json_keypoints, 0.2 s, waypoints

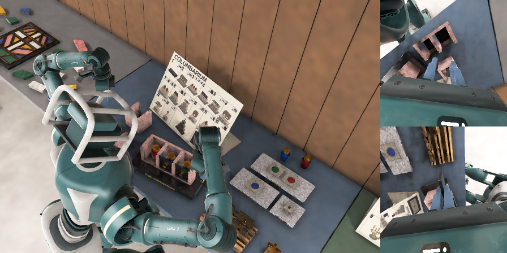R 343 -198 210, 0 -1 -100, -95 -31 0, 5. L 216 304 221, 0 0 -100, 49 87 0, 31. Base. Camera -144 -752 1308, 39 53 -75, 83 -56 4
{"right": {"points": [343.0, -196.9, 330.4, 355.3, -194.1, 210.4, 331.3, -201.9, 210.4]}, "left": {"points": [216.1, 304.1, 340.8, 228.4, 326.4, 220.8, 203.5, 281.7, 220.9]}, "base": [0.0, 0.0, 0.000]}

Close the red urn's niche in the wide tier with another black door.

{"right": {"points": [332.5, -160.4, 330.4, 342.0, -156.8, 210.4, 322.9, -163.3, 210.4]}, "left": {"points": [216.2, 304.3, 340.7, 228.5, 326.5, 220.7, 203.6, 281.8, 220.8]}}
